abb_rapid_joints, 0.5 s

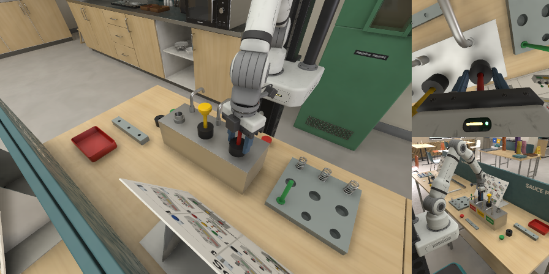R joints -17 33 107 0 40 -148, 553 155 160, -1 0 -100, 24 97 0, 52. Torso joints 580. Base. Camera 903 322 556, -55 -46 -70, -63 78 -2
MoveAbsJ [-17.4,33.4,106.7,0.1,40.2,-148.5], vmax, fine, tool0;
g_MoveTo 51.6;
Set_torso [580.0];
Set_base [0.0,0.0,0.0];

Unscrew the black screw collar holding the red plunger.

MoveAbsJ [-17.3,33.2,107.1,0.0,39.4,-151.4], vmax, fine, tool0;
g_MoveTo 66.6;
Set_base [-0.1,0.0,0.0];
